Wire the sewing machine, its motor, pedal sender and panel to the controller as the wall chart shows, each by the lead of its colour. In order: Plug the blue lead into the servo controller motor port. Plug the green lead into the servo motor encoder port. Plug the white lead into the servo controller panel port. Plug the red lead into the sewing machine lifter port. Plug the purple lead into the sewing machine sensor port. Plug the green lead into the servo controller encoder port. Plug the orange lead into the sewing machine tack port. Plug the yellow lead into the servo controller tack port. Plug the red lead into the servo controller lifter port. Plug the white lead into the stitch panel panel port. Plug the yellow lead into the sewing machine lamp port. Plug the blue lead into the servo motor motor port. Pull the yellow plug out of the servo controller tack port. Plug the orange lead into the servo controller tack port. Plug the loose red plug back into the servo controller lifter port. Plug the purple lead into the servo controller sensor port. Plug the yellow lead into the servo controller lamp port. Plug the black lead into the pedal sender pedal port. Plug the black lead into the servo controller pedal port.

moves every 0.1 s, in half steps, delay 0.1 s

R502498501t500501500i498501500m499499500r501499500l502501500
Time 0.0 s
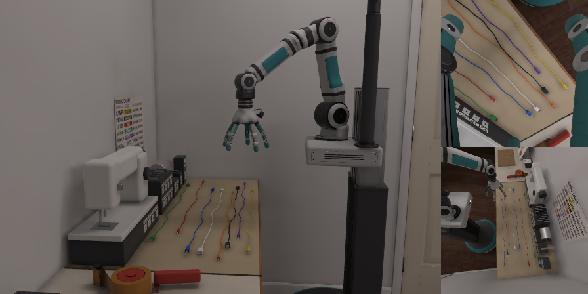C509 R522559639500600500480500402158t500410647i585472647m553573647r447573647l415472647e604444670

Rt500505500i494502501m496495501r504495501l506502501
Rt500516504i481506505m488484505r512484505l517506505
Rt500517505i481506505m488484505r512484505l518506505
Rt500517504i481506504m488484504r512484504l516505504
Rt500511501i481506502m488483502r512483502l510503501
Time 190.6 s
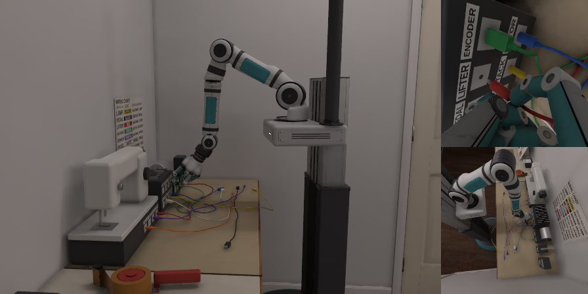C509 R448615697443582507559547434023t500524613i507496632m484481581r494507632l473491647e501463688

R491500500
R491498500
R491496500
R491496500499500502500
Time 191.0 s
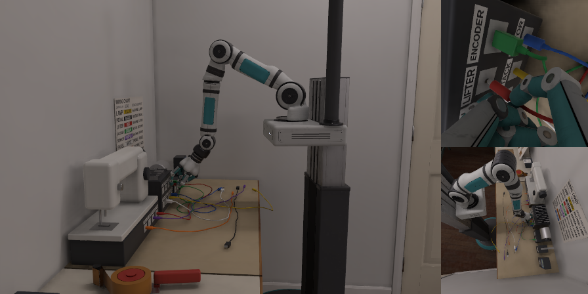C509 R446615697443582507559547434023t500525613i507496632m484481581r494507632l473491647e500464688

R490496502
R489496504
R488496503
hold
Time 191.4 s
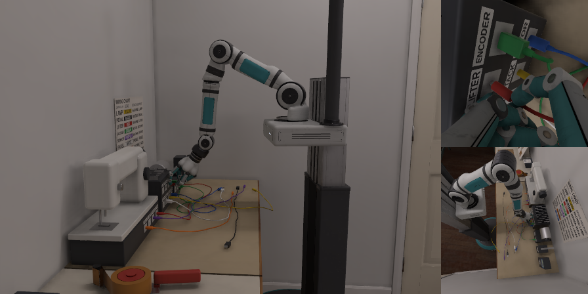C509 R444615697442581507559547434023t500524613i509498632m484481581r495508632l473491647e500464688

R491498500l500501500
Rl499501500
hold
R492496503501498503500
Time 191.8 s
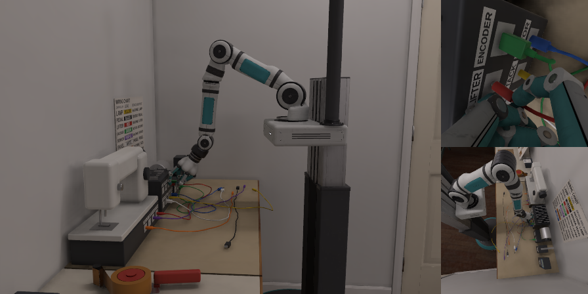C509 R444615697442581507559547434023t500525613i509498632m484481581r495509632l473492647e500464688

R489496504501490507500
R488498503501482513500i492502494l500499500
R485496504499478517500
R481496503499478517500
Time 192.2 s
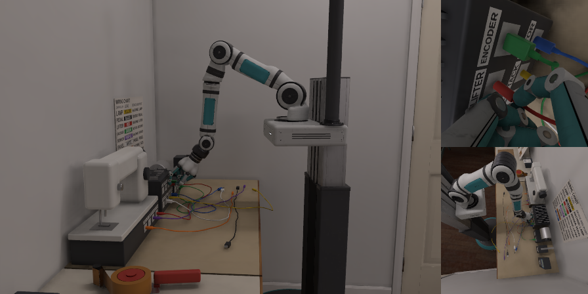C509 R443615697438578502561551439023t500524613i510499632m484481581r496510632l473491647e500466692

R481496503499476517500
R483496503499476517500
R480496504500482515500
R479494504499488513500
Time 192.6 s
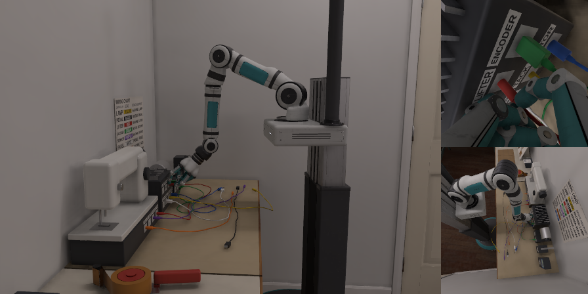C509 R442615697431572492565556448024t500524613i510501631m484482581r494510633l473491646e500469697

R479492504499492508500
R480492504500496504500
R481496503
R480500500
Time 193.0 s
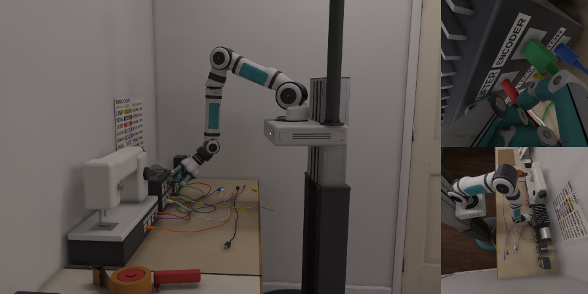C509 R441614698429569487565558452025t500524614i510504630m484481581r494512633l473491646e500470699

hold
R481498503
R488498501
R496500500
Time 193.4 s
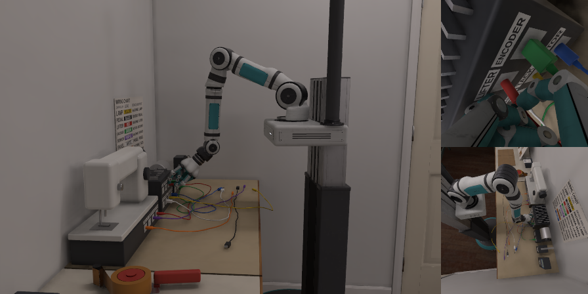C509 R442614697429569487565559452025t500524613i510503630m484482581r494511633l473491646e500471699

R500502500
R503500499
R503498499
hold
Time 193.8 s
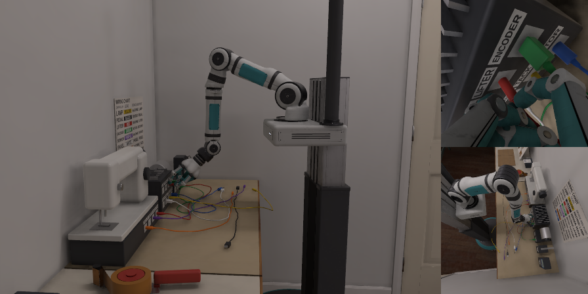C509 R442615697428568487565559452024t500524614i509500631m484481581r493508633l473491646e500471700

Ri492501495
Rr508494493
Rm501500503
R502498501i495501497r505497496
R504498500
R507498499m501500503
R509498500m501500503
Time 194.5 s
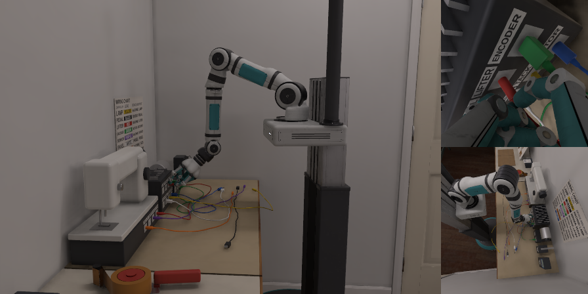C509 R443615697428568487565559452024t500525612i509500631m484482580r493508633l473491646e500471700

Rm501500503
hold
hold
Ri501500500m501500503r499501500
Ri501499500
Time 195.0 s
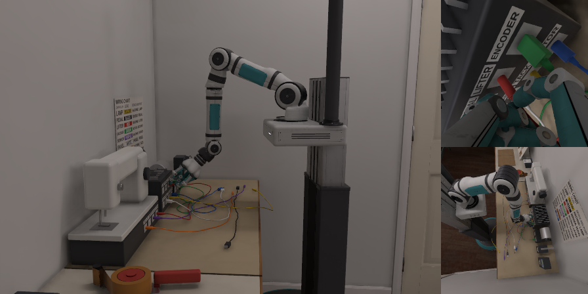C509 R443615697428568487565559452023t500525612i509499631m485482579r492507633l473491646e500471700

Ri502498502r500502500
Rr500503502
Ri502498502r500503502
Ri502499502
Ri502499502r499502502
Ri502499502m501500503r499502502
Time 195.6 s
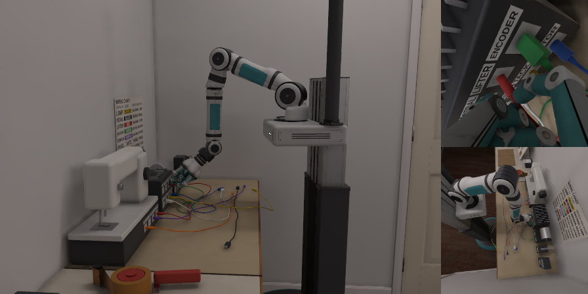C509 R443615697428568487565559452026t500525612i512497634m485482578r492511635l473491646e500471700

Ri502499502r499502502
Ri502499502r499502502
Ri502499502r499502502
Ri502499502r499502502
R504496500i502499501r499502501
R517486492500498500500i502499501m501500502r499502501
R530476483500496500500i502499501r499502501
R543476462500490500500i502499501r499502501
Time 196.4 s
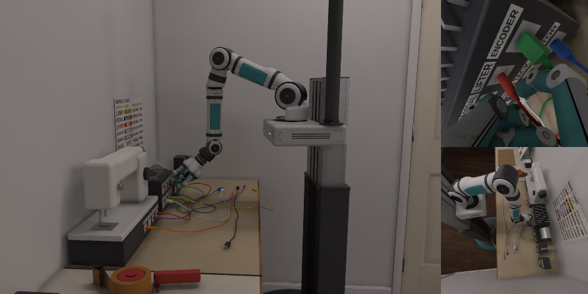C509 R445614697428568487565559452028t500526611i515495638m485482578r490514638l473491646e501470700

R552482442500484500500i502500501m500500502r498502501
R558490425501478498500i502500501
R557496412501474498500i502500501r498502501
R558500405501472498500i502499501
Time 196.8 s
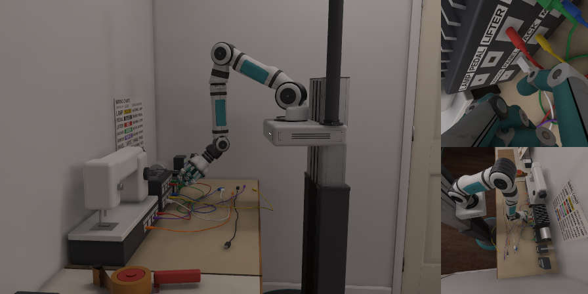C509 R455610685430569480570559460030t500526611i517494639m485483577r488516639l473491646e502465697

R558502405498472499500i502499501r499502501
R559504408498470499500i502499501r499502501
R559508408501468498500i502499501r499502501
R557508407501468498500i502499501r499502501
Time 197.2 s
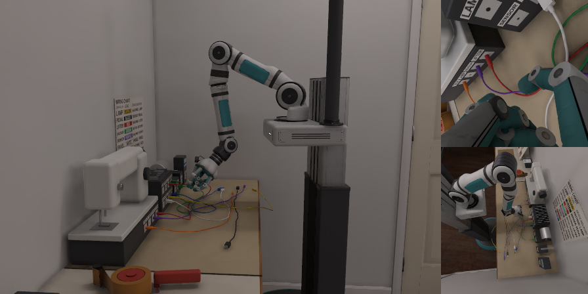C509 R468611662438570465578558478032t500526611i520494640m485483577r487519640l473491646e498466685

R557506407501468498500i502499501r498502501
R558504405501466498500i502499501
R556504405501466498500i502500501r498502501
R557508407499466497500i502500501
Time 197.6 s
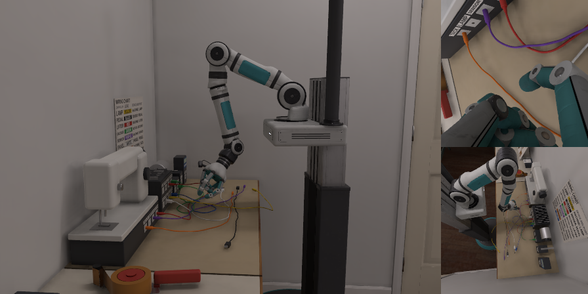C509 R480613641449571452582557498033t500526611i522493641m485483577r485520641l473491646e495468670

R557510407499466497500i502500501r499502501
R555510406501466498500i502499501r499502501
R553508406500466500500i502499501r499502501
R554508404500466500500i502499501r498502501
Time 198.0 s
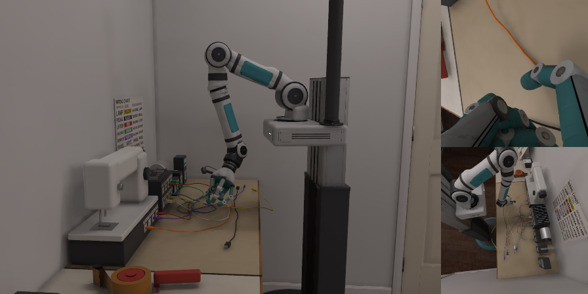C509 R492615621463573442581556519035t500526610i524492642m485483577r484522642l473491646e495470651

R556508405501468498500i502499501
R558510405501468498500i502499501r498502501
R557514407501470498500i502499501
R555516406500470500500i502499501m500500502r499502501
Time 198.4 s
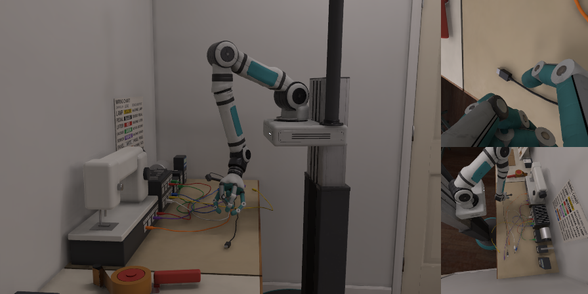C509 R504618599478573436574555538037t500526611i526491643m485483576r482524643l473491646e503472629

R553518407500472500500i502499501r499502501
R549522415502474501500i502500501m500500502r499502501
R546526422503478499500i502500501r499502501
R539528438501484498500i502500501r498502501
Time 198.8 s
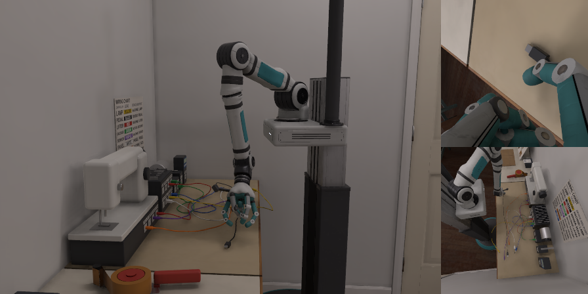C509 R514622582490574434566555551038t500526610i528491644m485483577r481526644l473491646e511474616

R529530456500488500500i502499501
R515528476500492500500i502499501r498502501
R507524490i502499501r499502501
R503514499i502499501r499502501
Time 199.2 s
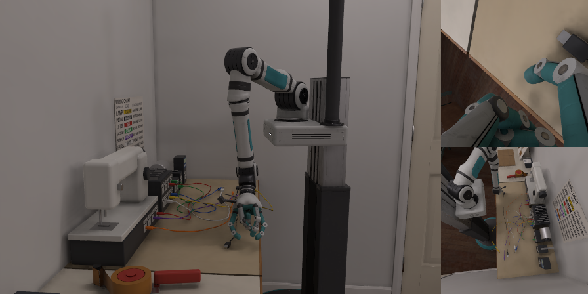C509 R520629571497575434562554558040t500526611i530490645m485483576r479528645l473491646e516481606

Ri502499501r499502501
Ri502499501
Ri502500500r499502500
R501494503r499501500
R498480510i501500500
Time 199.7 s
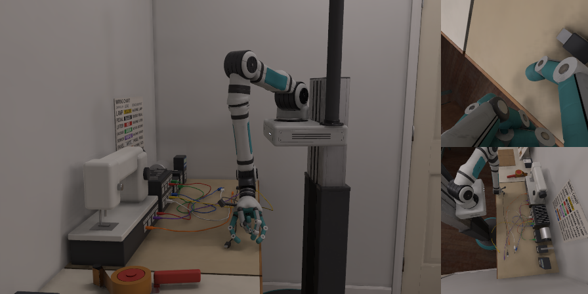C509 R521630571497575434562554558042t500526610i533489646m485483576r478531646l473491646e516482606

R494466524i502499500m500500502
R481464546
R471470568
R463480587i502500500
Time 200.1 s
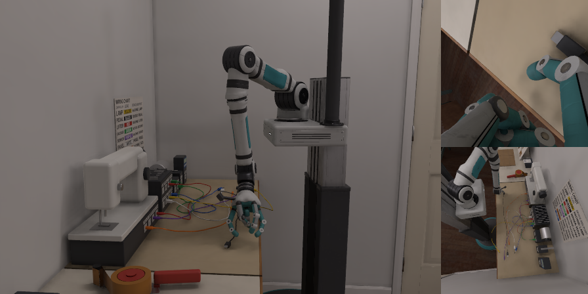C509 R518624578497575434562554558042t500526610i534489646m485483576r477531646l473491646e511475615

R458486598498502499500m500500501
R457488601500512500500i502500500
R458490599500524500500m500500501
R463494593500532500500
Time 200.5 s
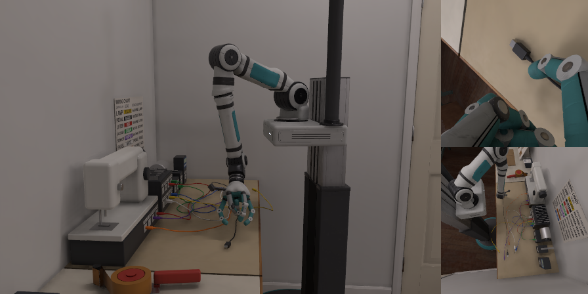C509 R510622596495574433564554555042t500527610i536489646m485483576r477531646l473491646e501474631

R467496588500536500500
R468496582500538500500
R468498580502538501500
R470498576502538501500
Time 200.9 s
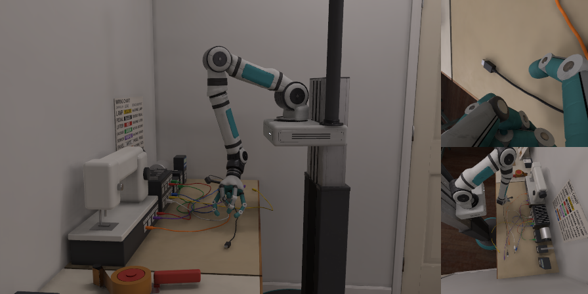C509 R500621617476574437577554535043t500527610i537489646m484483575r477531646l473491646e493475653

R474496574500538500500
R472496573499538502500
R472498573502538501500
R473500569502540501500
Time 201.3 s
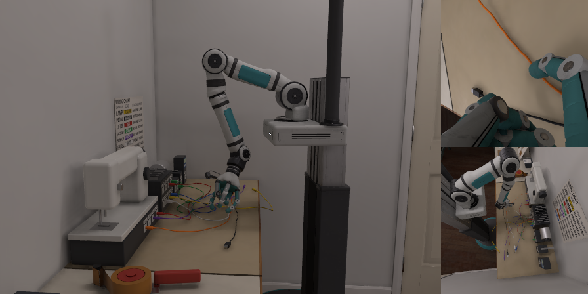C509 R494620633460574446583554512043t500527610i537489646m485483576r477531646l473491646e491476667

R472500566500540500500
R473500565500538500500
R472500566502538501500
R473498565502538501500
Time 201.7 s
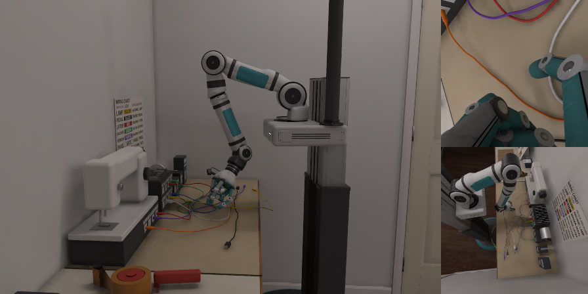C509 R487621647447575460584554488043t500527610i537489646m484483575r477531646l473491646e491477676

R473498565500538500500
R472498566500538500500
R472498566502540501500
R472498566502540501500
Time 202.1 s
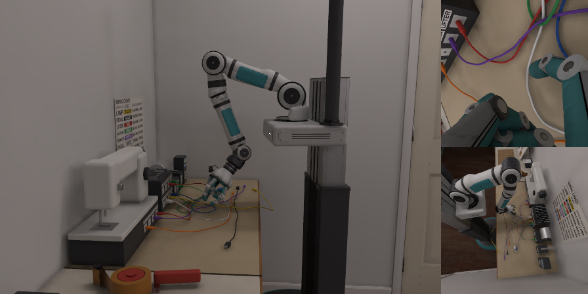C509 R482621660439575474578553468043t500527610i537489646m484483575r477531646l473491646e492476681

R474500567500538500500
R473500569500538500500
R472502573502538501500
R470504576502538501500
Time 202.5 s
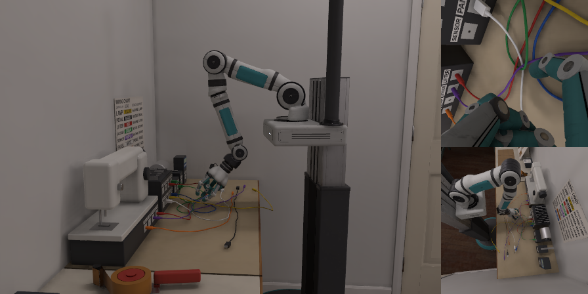C509 R475621677434575495564554445043t500527609i537489646m484483575r477531646l473491646e493475686

R469508578500538500500
R469512578500536500500
R472516573502534501500
R476520557502528501500
